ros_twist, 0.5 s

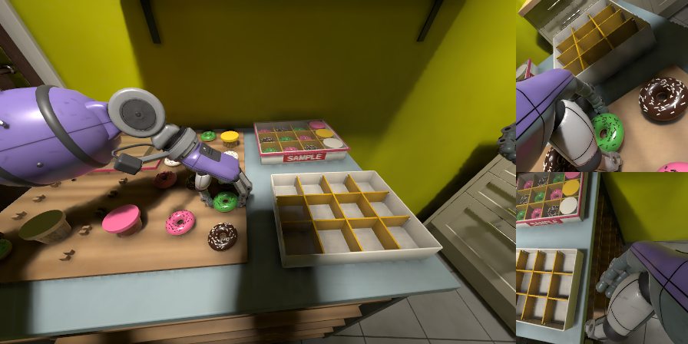R 411 -440 181, -41 68 -61, 81 -3 -59, 39, tips 15 20 124, 21 74 125, 4 74 125, -12 75 122. L 475 50 24, 0 0 -100, -1 100 0, 50, tips 15 -14 124, 24 -79 125, 6 -79 125, -10 -40 61. Base. Camera 221 -6 321, 76 -5 -65, -7 -100 0

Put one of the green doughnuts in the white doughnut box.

right_twist: {linear: {x: 0.000, y: 0.000, z: 0.000}, angular: {x: 0.00, y: 0.00, z: 0.00}}
right_gripper: {position: 0.039}
right_thumb: {thumb_x: 0.000, thumb_y: 0.000, thumb_z: 0.000}
right_index: {index_x: 0.000, index_y: 0.000, index_z: 0.000}
right_middle: {middle_x: 0.000, middle_y: 0.000, middle_z: 0.000}
right_ring: {ring_x: 0.000, ring_y: 0.000, ring_z: 0.000}
left_twist: {linear: {x: 0.000, y: 0.000, z: 0.012}, angular: {x: 0.00, y: 0.00, z: 0.00}}
left_gripper: {position: 0.035}
left_thumb: {thumb_x: -0.001, thumb_y: 0.002, thumb_z: 0.000}
left_index: {index_x: 0.000, index_y: 0.000, index_z: 0.000}
left_middle: {middle_x: 0.000, middle_y: 0.000, middle_z: 0.000}
left_ring: {ring_x: 0.000, ring_y: -0.002, ring_z: -0.005}
cmd_vel: {linear: {x: 0.000, y: 0.000}, angular: {z: 0.000}}
